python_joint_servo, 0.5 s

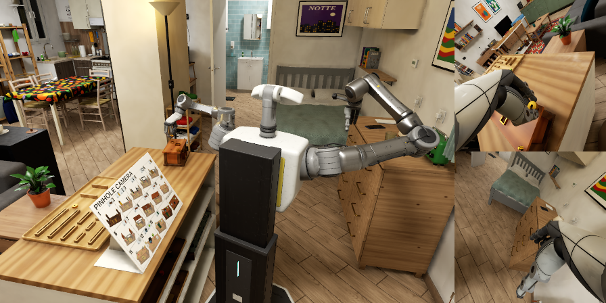R joints 76 71 -30 111 -102 102 -129, 546 -238 327, 0 0 -100, 100 0 0, 104, tips 9 -10 133, 25 112 135, 7 113 135, -11 113 131. L joints 80 37 107 58 -123 -88 87, 376 776 131, -1 0 -100, 97 -24 0, 16, tips 16 -34 134, 26 -66 136, 7 -66 136, -11 -47 60. Torso joints 696. Base. Camera -930 -368 808, 79 44 -42, 49 -87 0
right.servo_j([1.323, 1.235, -0.532, 1.939, -1.783, 1.784, -2.246])
right.gripper.move(0.104)
right.move_thumb(0.009, -0.010, 0.133)
right.move_index(0.025, 0.112, 0.135)
right.move_middle(0.007, 0.113, 0.135)
right.move_ring(-0.011, 0.113, 0.131)
left.servo_j([1.393, 0.647, 1.874, 1.007, -2.146, -1.538, 1.518])
left.gripper.move(0.016)
left.move_thumb(0.016, -0.034, 0.134)
left.move_index(0.026, -0.066, 0.136)
left.move_middle(0.007, -0.066, 0.136)
left.move_ring(-0.011, -0.047, 0.060)
torso.move(0.696)
base.move(0.000, 0.000, 0.000)

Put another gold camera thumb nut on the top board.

left.servo_j([1.383, 0.643, 1.878, 1.007, -2.138, -1.534, 1.522])
left.gripper.move(0.001)
left.move_thumb(0.016, -0.053, 0.128)
left.move_index(0.023, -0.054, 0.133)
left.move_middle(0.007, -0.059, 0.133)
